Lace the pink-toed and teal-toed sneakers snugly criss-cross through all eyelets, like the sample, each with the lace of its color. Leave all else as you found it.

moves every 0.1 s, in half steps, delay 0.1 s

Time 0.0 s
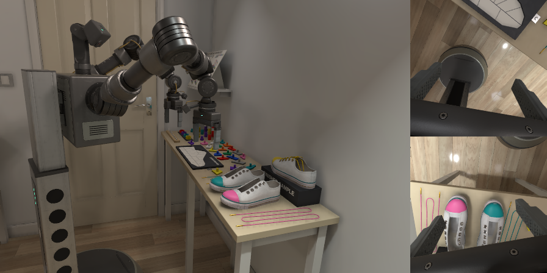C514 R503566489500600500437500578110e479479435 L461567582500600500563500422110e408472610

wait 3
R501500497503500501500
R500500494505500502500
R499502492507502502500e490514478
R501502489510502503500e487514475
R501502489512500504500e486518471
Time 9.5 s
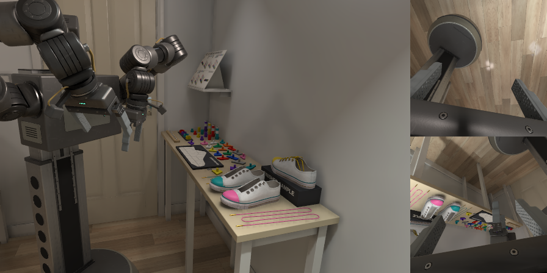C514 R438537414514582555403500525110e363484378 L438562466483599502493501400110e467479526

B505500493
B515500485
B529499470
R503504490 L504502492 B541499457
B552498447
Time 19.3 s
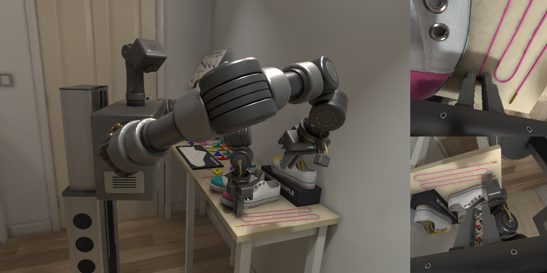C514 R559560422483582555405500470011e513507352 L535623462500600501534500406012e531523515

hold
L500500500
hold
hold
hold
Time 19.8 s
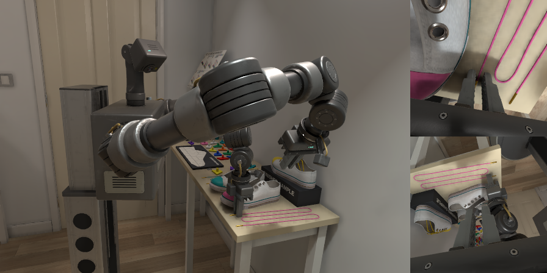C514 R559560422483582555405500470011e513507352 L535623462500600501534500406012e531523515

hold
hold
hold
L498500501
L498500501498500501500
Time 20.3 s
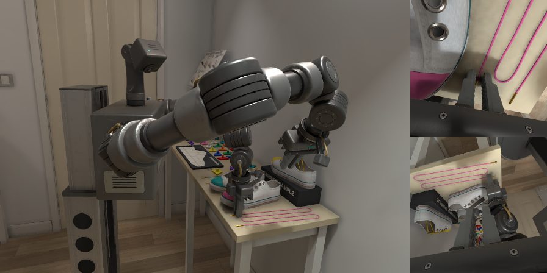C514 R559560422483582555405500470011e513507352 L535623462500600501534501406012e531523515

hold
hold
L498502501
L498502501500500500488
hold
hold
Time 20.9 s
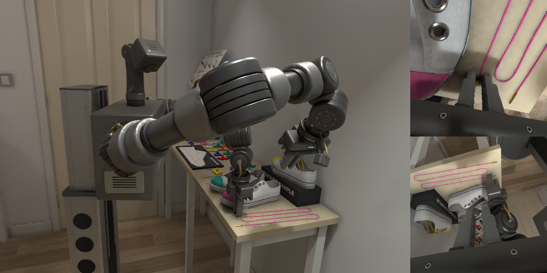C514 R559560422483582555405500470011e513507352 L534623462500600500534500406012e531524516

hold
L500498500
L500492500
L500482500
L500474500
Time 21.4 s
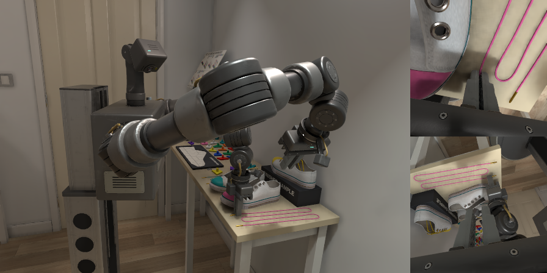C514 R559560422483582555405500470011e513507352 L534623462500600500534500406003e531523516

L500476500
L500486500
hold
hold
R497510516500496500500 L500484500
R493522534500490500500 L501464502500498500500
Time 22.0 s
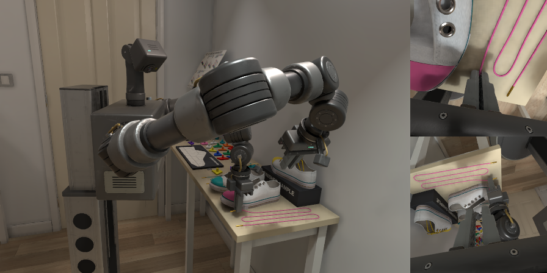C514 R559560422483582555405500470011e513507352 L534619462500600500534500406003e530520517

R485544567503480501500 L502432506493484498500
R481558587503474501500 L505404509487466498500
R483554580503476501500 L510378518478440497500
R488536557503482501500 L512364523470420500500
R493518528 L513358525465410503500
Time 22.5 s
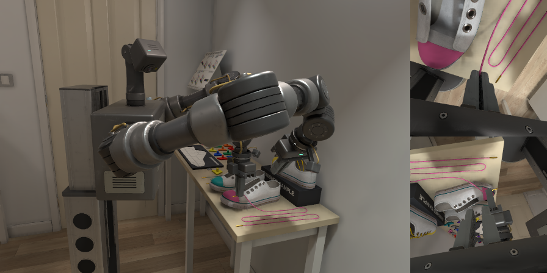C514 R556570436474581552410500456011e521511359 L535601463502600492553492415003e528510526

L512360523463410508500
L514364523462412513500
L515366525462416517500
L510362530461430515500e461470602
L503360539460446514500e453474605
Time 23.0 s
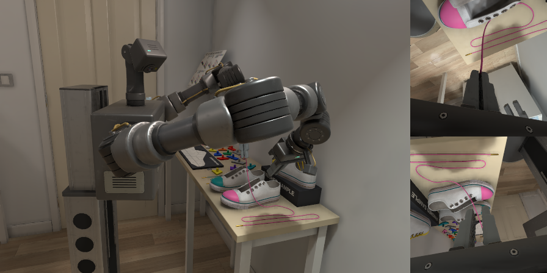C514 R555572440472581552412500452011e524513361 L539568469511594467596481478003e523500554

L495354548460464507500e447478611
L491354554461476503500e444486608
L492354556462482500500e441490600
L492356556463484502500
L491356554463486502500
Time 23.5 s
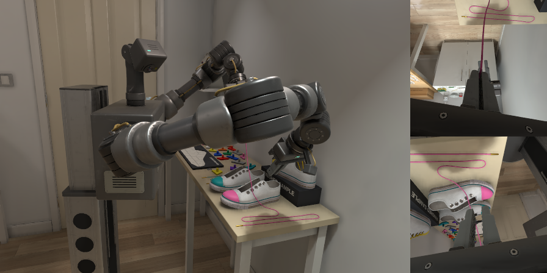C514 R555572440472581552412500452011e523513361 L538533481520579442598486514003e510495579

L491356554461486503500
L491356554461488503500
L491360554463488504500
L493374547470490504500
L493398536478492503500
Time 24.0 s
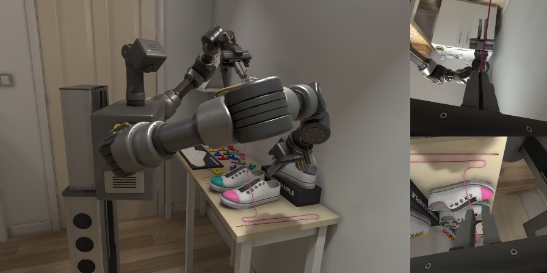C514 R555572440472581552412500452011e523513361 L536498494525558423596496528003e498496595

L493444528491496503500
L491490529503498503500
L489554537519500506500
L485604549529500509500e481514530
L481632557534498512500
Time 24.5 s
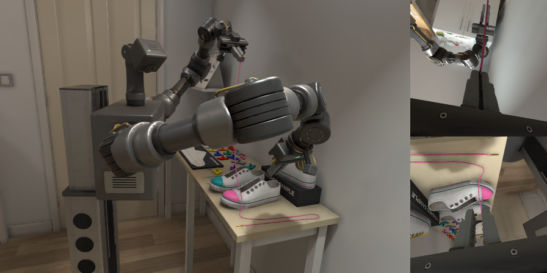C514 R555572440472581552412500452011e523513361 L534488502527555421595500532003e492494598

L480640560534498514500
L480642560536498513500
L480644558536500513500e484522527
L480642558535500511500e479516524
L480642558536498513500e486514520
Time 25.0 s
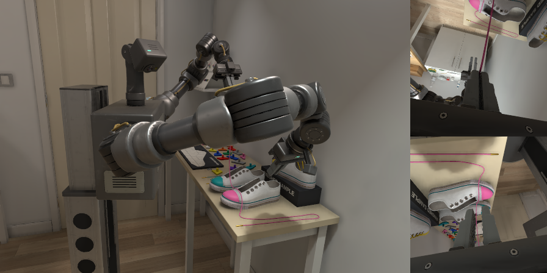C514 R555572440472581552412500452011e523513361 L529521516521577440594501533003e489501606

L480640553536496513500e494506508
L484642541537496515500e516502492
L495638504539494516500e555488452
L509630463543492519500e589464402
L519626430545490521500e616458351
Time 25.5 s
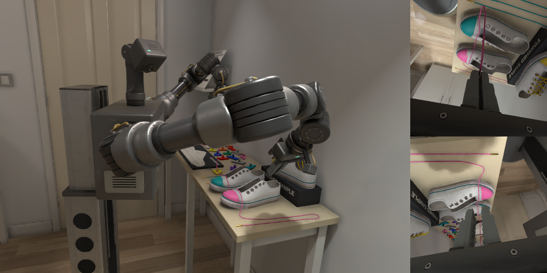C514 R555572440472581552412500452011e524513361 L525556527512593466593501536003e491502606

L523622414545488521500e624472318
L522620410544486519500e614486296
L524618416544488519500e599508287
L527610430544492519500e573522287
L528602446544496519500e551536303
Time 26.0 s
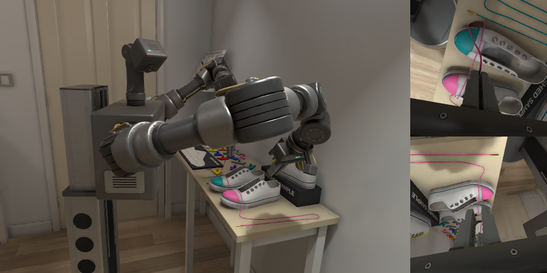C514 R555572440472581552412500452011e524513361 L530586508496600504589502546003e518497563

L527580461535498516500e532542339
L523560473525500512500
L515538482515500506500
L508522491507500502500
L503508497
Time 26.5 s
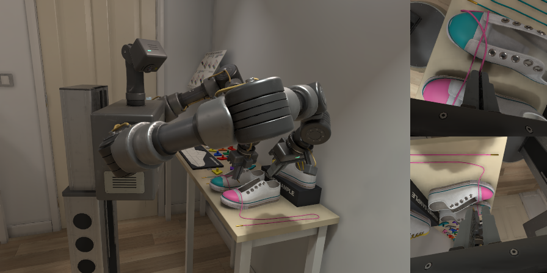C514 R555572440472581552412500452011e524513361 L536604499483594530588500548003e526506528

hold
hold
L501500496501500502509
L501502491
L504504488
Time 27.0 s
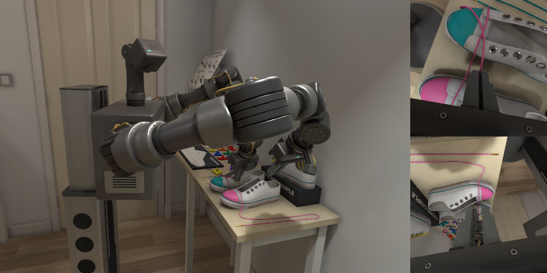C514 R555572440472581552412500452011e524513361 L537605498483593532588500548003e527507526

L504504488
L507504489
L505504490
L507504489
L505506490497500499500
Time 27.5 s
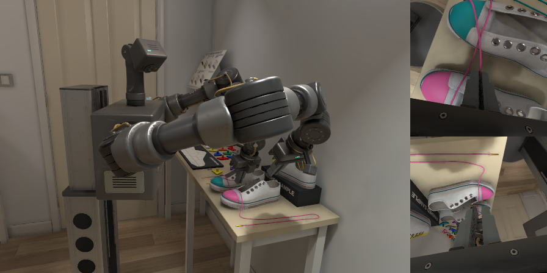C514 R555572440472581552412500452011e523513361 L538606495482593532588500548003e527509523

L504506492487500487500
L501506497477500476500
L500504500471500470500
R498500505 L500504500468502469500
R498506511499500496500 L501504496466504467509
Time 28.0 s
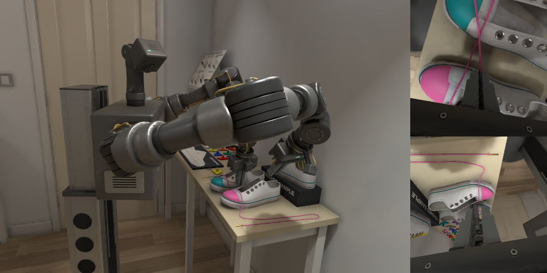C514 R555572440472581552412500452011e524513361 L539608494497598518588494548004e528508532

R493516523498500494500 L502502495468504469500
R487534549496500489500 L502502495469504470500
R479548575495502485500e524516526 L501502497469506470500
R474558591494502481500e531514542 L501504497468508469500
R472562598494502481500e536514555 L502504499467508471500
